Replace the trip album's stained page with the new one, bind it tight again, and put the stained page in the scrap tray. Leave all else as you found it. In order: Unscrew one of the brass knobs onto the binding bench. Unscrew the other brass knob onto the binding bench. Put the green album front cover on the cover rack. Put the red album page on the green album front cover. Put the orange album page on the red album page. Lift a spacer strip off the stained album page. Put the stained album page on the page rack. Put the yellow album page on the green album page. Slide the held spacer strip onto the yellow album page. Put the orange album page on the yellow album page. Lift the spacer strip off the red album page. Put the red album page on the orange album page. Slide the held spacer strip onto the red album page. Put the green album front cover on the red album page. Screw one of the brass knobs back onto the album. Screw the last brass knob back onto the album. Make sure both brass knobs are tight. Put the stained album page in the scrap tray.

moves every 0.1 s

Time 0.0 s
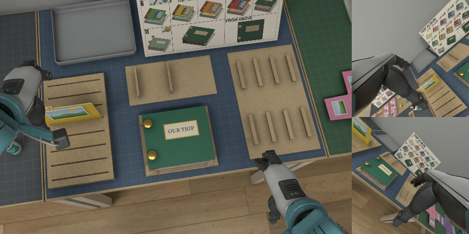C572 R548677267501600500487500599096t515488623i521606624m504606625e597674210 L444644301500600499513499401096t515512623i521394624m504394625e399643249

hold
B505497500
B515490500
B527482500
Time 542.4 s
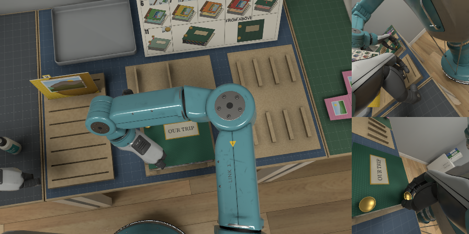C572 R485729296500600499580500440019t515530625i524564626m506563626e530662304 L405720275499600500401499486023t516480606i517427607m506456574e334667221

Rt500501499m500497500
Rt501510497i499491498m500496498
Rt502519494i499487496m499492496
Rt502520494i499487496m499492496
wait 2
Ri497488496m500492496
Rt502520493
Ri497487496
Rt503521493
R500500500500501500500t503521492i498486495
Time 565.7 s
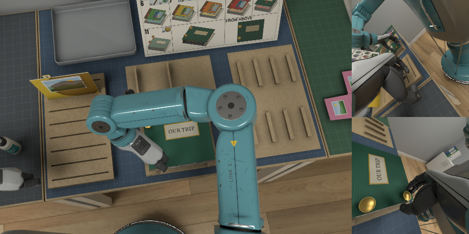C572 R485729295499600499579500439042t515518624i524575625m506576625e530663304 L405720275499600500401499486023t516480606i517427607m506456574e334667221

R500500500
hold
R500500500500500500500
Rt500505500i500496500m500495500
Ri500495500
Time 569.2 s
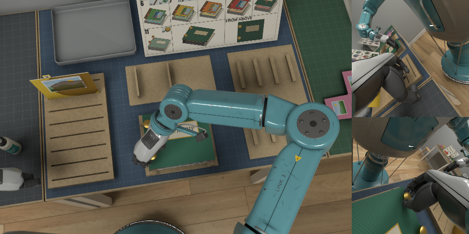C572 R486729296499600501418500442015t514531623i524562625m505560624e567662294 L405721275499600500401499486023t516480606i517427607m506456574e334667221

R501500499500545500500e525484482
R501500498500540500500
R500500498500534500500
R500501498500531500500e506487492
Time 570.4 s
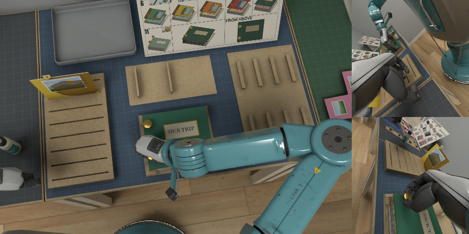C572 R486729295499600501415499553014t514532623i524562625m505561624e579665286 L405720275499600500401499486023t516480606i517427607m506456574e334667221

hold
Rt506519493i498489496m500490496
Rt503509498i499495499m500496499
Rt500499500i500501500m500501500
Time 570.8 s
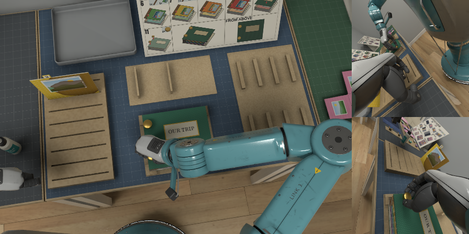C572 R486729295499600500416499553015t514531623i524562625m505561625e579665286 L405721275499600500401499486023t516480606i517427607m506456574e334667221

hold
Rt500499500i500502500m500501500
Rt500499500i500502500m500502500
R500501499501499499500t500497500i500504500m500504500
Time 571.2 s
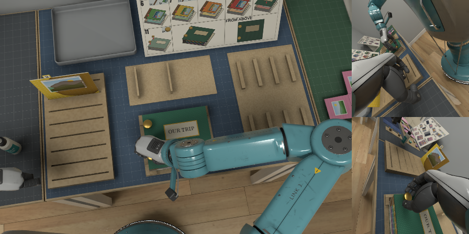C572 R486729295499600500415499553020t513529623i524565625m505564625e579665286 L405721275499600500401499486023t516480606i517427607m506456574e334667221

R500501499t501490500i500509500m501511500
Rt501490500i500510500m501514499
Rt501492501m501510500
Rt501496501m501503500
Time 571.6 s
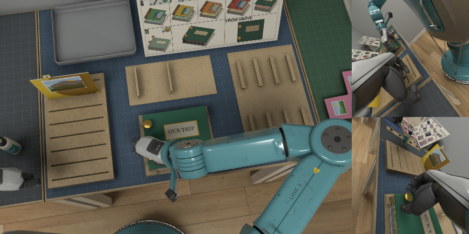C572 R486729294500600501415499553043t514518624i524575625m506577625e578665286 L405721275499600500401499486023t516480606i517427607m506456574e334667221

hold
hold
R500500500500493500500
R500500500500484500500
R500500500500475500500e501483498
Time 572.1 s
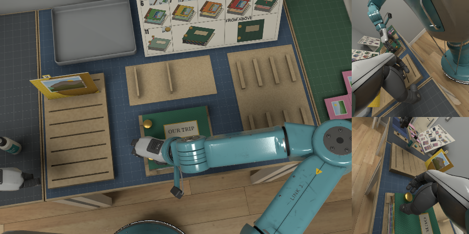C572 R486729294500600501408499539043t515518625i524575625m507576625e579664285 L405721275499600500401499486023t516480606i517427607m506456574e334667221

R500500500500469499500
R500499501500467500500
R500499502500467500500e494498504
R500500501500466500500e494515507
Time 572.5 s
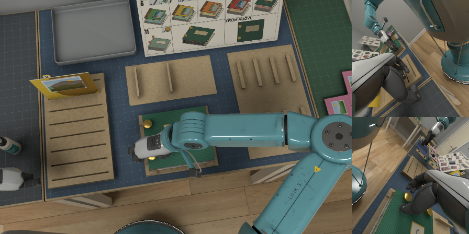C572 R486729295500600501400500492043t515518625i524575625m507576625e577658286 L405720275499600500401499486023t516480606i517427607m506456574e334667221

R500501500500463500500
R500501500500459500500
R499499500500455500500
R499500500500454500500
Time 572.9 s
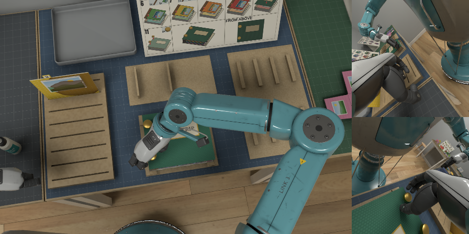C572 R486729295499600501423500436043t515518625i524575625m507576625e570666292 L405720275499600500401499486023t516480606i517427607m506456574e334667221

R499501500500454500500e465507520
R499501501500454500500
R500500501500454500500e460501517
R500500500500454499500
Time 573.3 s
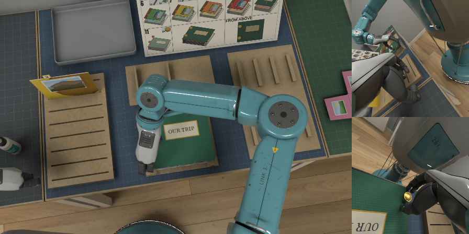C572 R486729296498600500472499404043t515518625i524575625m507576625e555668300 L405721275499600500401499486023t516480606i517427607m506456574e334668221

R500500499501454499500e460497511
R500501500501454500500e461492508
R500501500501454500500
R500500500501454499500e467495504
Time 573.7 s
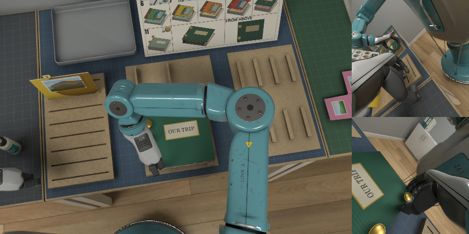C572 R486729295499600499546500411043t515518625i524575625m507576625e540666304 L405721275499600500401499486023t516480606i517427607m506456574e334667221

R499500500501458499500
R499500500501466500500e479490501
R500500500500477500500
R500500500500489500500
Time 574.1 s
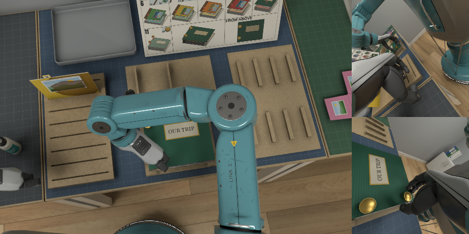C572 R485729295500600499580500440043t515518625i524575625m507576625e531663304 L405721275499600500401499486023t516480606i517427607m506456574e334668221

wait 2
Rt500503500i500499500m500499500
Rt500507500i500495500m500496500
hold
Rt500505500i500495500m500496500
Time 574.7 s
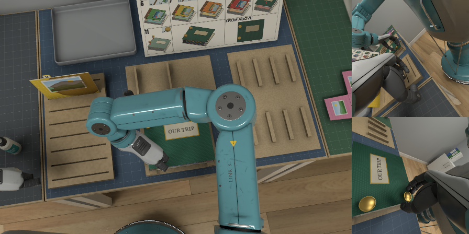C572 R485729295499600499580500440034t515523625i524571625m507573625e530663304 L405720275499600500401499486023t516480606i517427607m506456574e334668221

Rt500505500i500495500m500496500
Rt500505500i500495500m500496500
Rt500505500i500495500m500496500
Rt500505500i500495500m500496500
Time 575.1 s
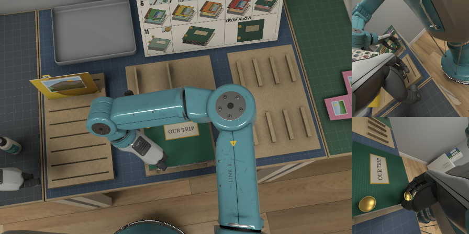C572 R485729295499600499580500440023t515529625i524566625m507568625e530663304 L405721275499600500401499486023t516480606i517427607m506456574e334668221

Rt500504500i500495500m500496500
Rt500499500i499500500m500496501
Rm500496501
Rm500495500
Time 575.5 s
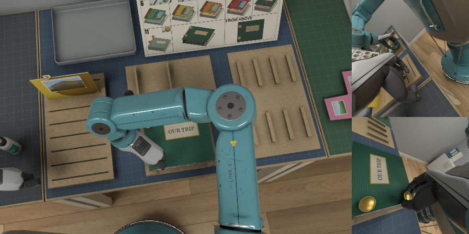C572 R485729295500600499580500440021t515529625i524565626m507564626e530663304 L405721275499600500401499486023t516480606i517427607m506456574e334668221

Rm500494500
Rt500504499i500498500m500498499
Rt501512497i500495499m500496498
Rt501514496i499494498m499495497
R500500500500504500500t501513496i499494498m499494497
R500500500500512500500t502515496i499492498m499492497
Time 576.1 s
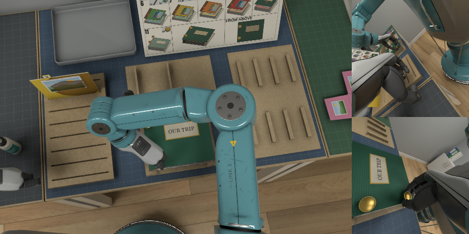C572 R485729295499600500579500438016t515531624i524564625m506561625e531664304 L405721275499600500401499486023t516480606i517427607m506456574e334668221

R501499500500523500500t502517494i499491497m500492496e511500500
R501500500500535500500
R501500500500543500500t503519494i498491497e526502498
R501499500500546500500t504521493i498490497m500491496
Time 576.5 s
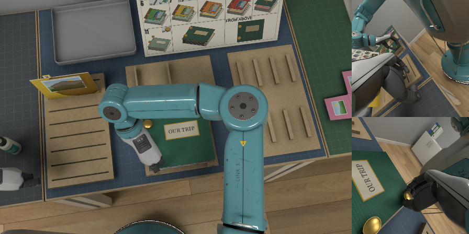C572 R485730295499600500543500410015t514531624i524563625m506560624e538664304 L405720275499600500401499486023t516480606i517427607m506456574e334668221

R501499500500546500500t504524492i498489497m499490496e535501494
R501499500499546501500t505525491i498488496
R501499500499546501500e539499489
R501500499500547500500
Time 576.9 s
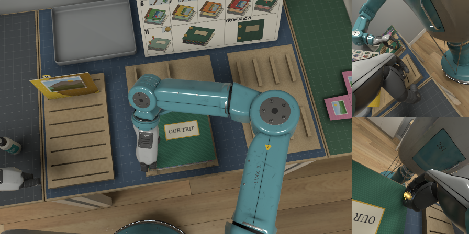C572 R486730296499600500477500403014t514532624i524563625m505559625e553665301 L405721275499600500401499486023t516480606i517427607m506456574e334668221

R501500498500547500500e539495483
R501500498500546501500
R501500498500546501500
R501500498499546501500e530488480
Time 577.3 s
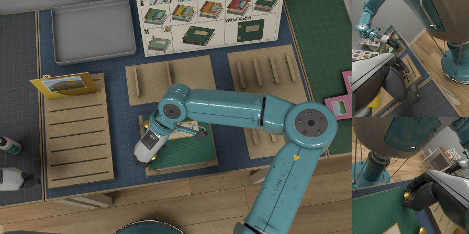C572 R486730296500600502421501439014t513531624i523562625m505559625e569663293 L405721275499600500401499486023t516480606i517427607m506456574e334667221

R501500498499544500500
R501500498500539500500
R500500497500534501500
R500501497499532501500e509494492
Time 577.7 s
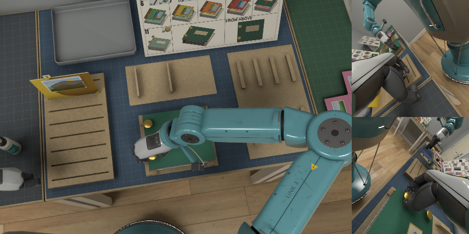C572 R486730296500600501400500493014t513532624i523562625m505559625e575655287 L405721275499600500401499486023t516480606i517427607m506456574e334667221

R500501496499532500500e510512494
R499501496500532500500e511527496
R499500497500531501500
R499500498500527501500
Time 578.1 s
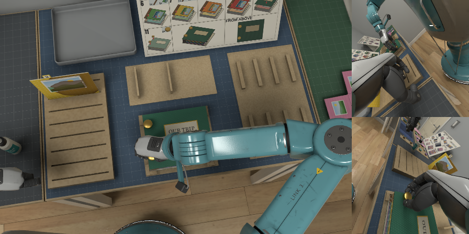C572 R487730295500600501408500538014t512532624i523562625m505560625e579663285 L405721275499600500401499486023t516480606i517427607m506456574e334667221

R499500498500518500500
R499500498500508500500t508525491
hold
hold
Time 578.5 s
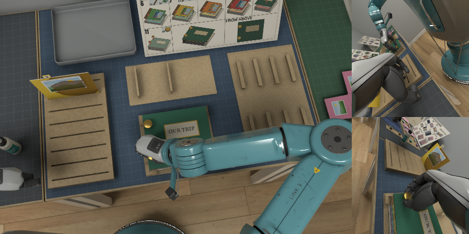C572 R487730295500600501415500553014t513532624i523562625m505560625e578665286 L405720275499600500401499486023t516480606i517427607m506456574e334667221

hold
Rt504517495i499492498m500494498
R498500497t501504499i500498499m500498499
Rt500499500i500501500m500501500
Rt500499500i500501500m500501500
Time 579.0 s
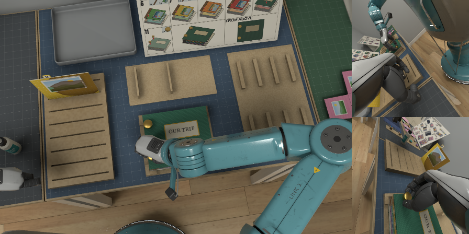C572 R486730295500600501415500553018t512530624i524564625m505561625e578665286 L405721275499600500401499486023t516480606i517427607m506456574e334667221

Rt501499500i500502500m500502500
Rt501498500i500503500m500502500
Rt502493500i500507500m500508500
Rt502487499i500512500m501515499
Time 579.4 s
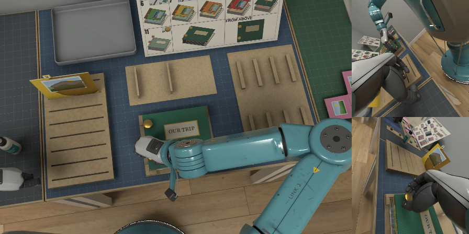C572 R486730295500600501415500553028t514525624i524569625m505567625e578665286 L405721275499600500401499486023t516480606i517427607m506456574e334667221

Rt502490500i500509501
Rt501495500i500504500m501507500
Ri500501500m501501501
hold
R500500500500498500500m500499500
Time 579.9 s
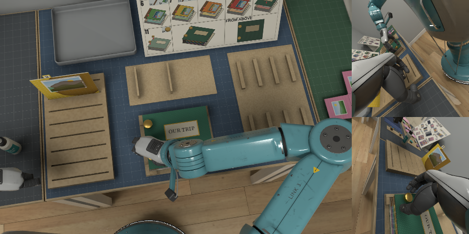C572 R486730295500600501415500553043t515518624i524576625m507577625e578665286 L405721275499600500401499486023t516480606i517427607m506456574e334667221

R500500500500489500500
R500500500500479500500
R500500500500472500500e500484498
R500500500500468500500
